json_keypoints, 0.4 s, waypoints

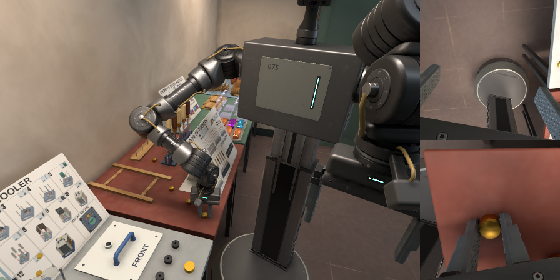R 301 -194 14, 0 0 -100, 51 -86 0, 24. L 581 252 465, 0 0 -100, 0 -100 0, 110. Camera 917 219 747, -74 -48 -47, -56 83 3
{"right": {"points": [300.9, -193.7, 134.1, 289.8, -174.9, 14.0, 312.4, -212.9, 14.1]}, "left": {"points": [581.2, 251.8, 584.9, 581.2, 186.9, 464.9, 581.2, 316.9, 465.0]}}

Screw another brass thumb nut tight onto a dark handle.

{"right": {"points": [301.3, -194.7, 140.0, 296.3, -186.4, 20.0, 306.7, -203.5, 20.0]}, "left": {"points": [581.1, 251.8, 585.0, 581.1, 186.8, 465.0, 581.1, 316.8, 465.0]}}
